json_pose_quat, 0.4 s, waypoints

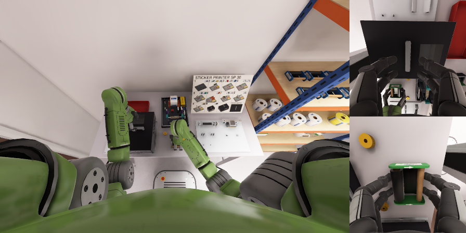R 345 -20 31, 0 0 -100, -100 -1 0, 61, tips 19 -38 146, 18 39 147, -18 39 146, -18 -38 146. L 413 254 188, 0 0 -100, 100 0 0, 46, tips 18 31 147, 18 -31 146, -18 -31 147, -18 31 146. Base. Head 0 60. Camera 99 1 825, 50 0 -87, 0 -100 0
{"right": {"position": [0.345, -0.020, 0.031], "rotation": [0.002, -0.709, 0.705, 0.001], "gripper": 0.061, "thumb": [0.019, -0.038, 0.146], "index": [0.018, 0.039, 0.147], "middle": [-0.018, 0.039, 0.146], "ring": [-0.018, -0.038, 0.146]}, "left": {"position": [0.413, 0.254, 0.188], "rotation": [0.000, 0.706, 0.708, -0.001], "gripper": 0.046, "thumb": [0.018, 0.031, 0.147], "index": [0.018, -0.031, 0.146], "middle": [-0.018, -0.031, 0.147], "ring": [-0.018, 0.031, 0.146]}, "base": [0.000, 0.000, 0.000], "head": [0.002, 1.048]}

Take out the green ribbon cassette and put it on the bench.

{"right": {"position": [0.345, -0.020, 0.025], "gripper": 0.046, "thumb": [0.019, -0.019, 0.143], "index": [0.018, 0.011, 0.140], "middle": [-0.018, 0.010, 0.140], "ring": [-0.018, -0.011, 0.140]}, "left": {"rotation": [0.000, 0.706, 0.708, 0.000], "gripper": 0.047, "index": [0.018, -0.032, 0.146], "middle": [-0.018, -0.032, 0.146]}}
